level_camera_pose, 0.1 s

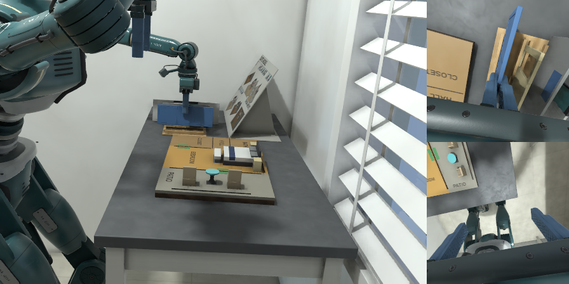R -139 108 931, 0 100 0, 3 0 -100, 110. L -74 391 1575, 0 100 0, -4 0 100, 5. Base. Camera 487, 2 31 95, 100 -7 0
R465527483500600500503500400110 L481598644500600500496500600005 B500500500

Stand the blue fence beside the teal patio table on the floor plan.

L482587640500600500496500600000
